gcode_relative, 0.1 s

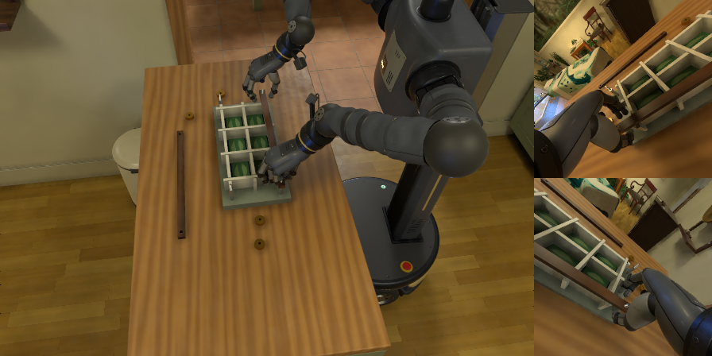R 461 -51 76, 0 0 -100, 100 7 0, 34, tips 15 22 124, 23 71 125, 6 72 125, -10 41 66, -21 40 59. L 436 252 75, 0 0 -100, -100 -7 0, 34, tips 15 -23 124, 23 -72 125, 7 -72 125, -10 -40 66, -22 -39 60. Base. Camera 512 916 930, -4 -61 -79, -100 7 0

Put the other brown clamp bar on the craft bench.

T1 G91 G1 X0.1 Y-0.3 Z-0.2 A0.0 B0.0 C0.0 S34.8
T2 G91 G1 X0.0 Y-0.1 Z-0.6 A0.0 B0.0 C0.0 S33.5
T2 M100 (thumb) 0.1 3.6 0.2
T2 M100 (middle) 0.0 -1.5 0.1
